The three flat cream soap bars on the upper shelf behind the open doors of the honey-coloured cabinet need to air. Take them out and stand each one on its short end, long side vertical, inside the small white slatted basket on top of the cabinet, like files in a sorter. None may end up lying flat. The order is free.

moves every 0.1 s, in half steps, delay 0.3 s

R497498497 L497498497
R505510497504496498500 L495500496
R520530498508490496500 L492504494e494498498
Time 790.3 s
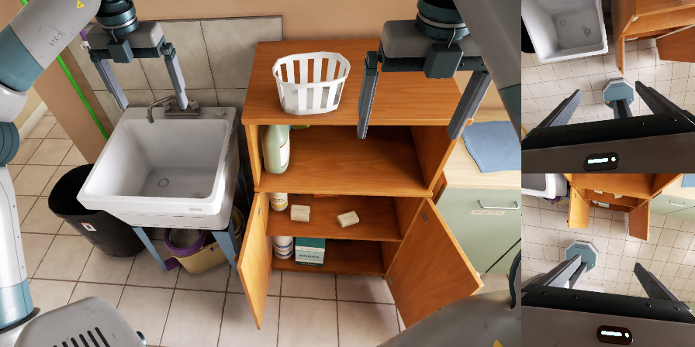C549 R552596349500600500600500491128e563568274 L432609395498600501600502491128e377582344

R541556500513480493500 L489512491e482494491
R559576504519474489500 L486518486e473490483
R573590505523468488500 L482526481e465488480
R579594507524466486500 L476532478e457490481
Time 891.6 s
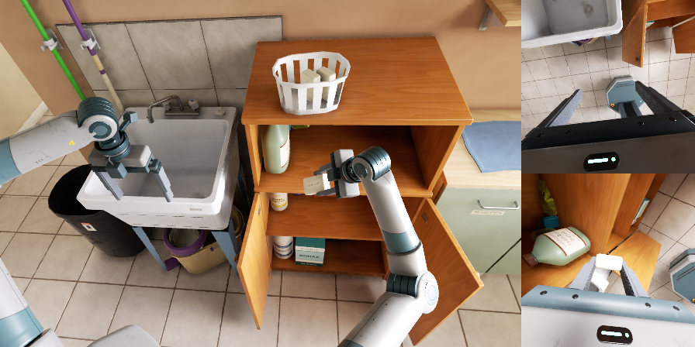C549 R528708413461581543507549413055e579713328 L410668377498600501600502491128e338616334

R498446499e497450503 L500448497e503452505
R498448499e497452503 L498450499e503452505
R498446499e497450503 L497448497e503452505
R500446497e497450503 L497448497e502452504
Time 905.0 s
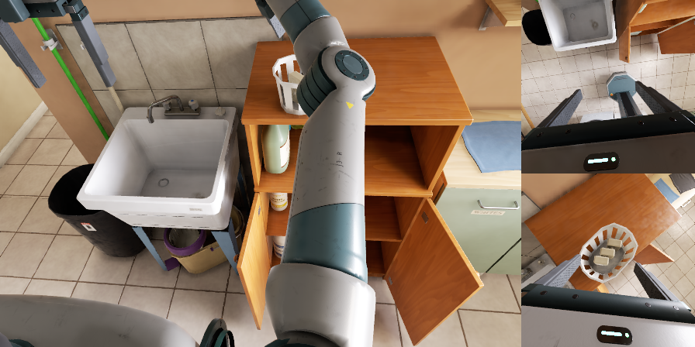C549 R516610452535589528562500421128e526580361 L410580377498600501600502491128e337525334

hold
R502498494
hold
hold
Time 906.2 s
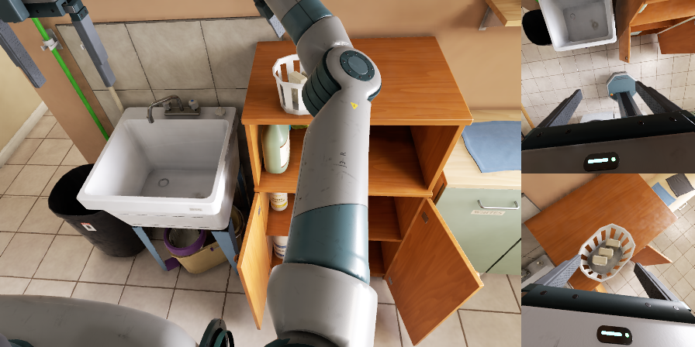C549 R516610451536589528562499421128e527580361 L410580377498600501600502491128e337525334

hold
hold
hold
hold
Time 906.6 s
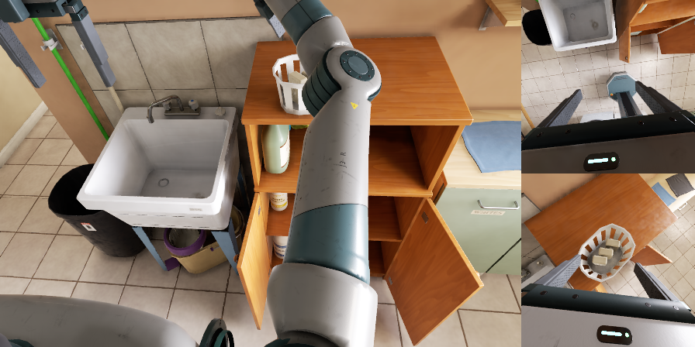C549 R516610451536589528562499421128e527580361 L410580377498600501600502491128e337525334

done
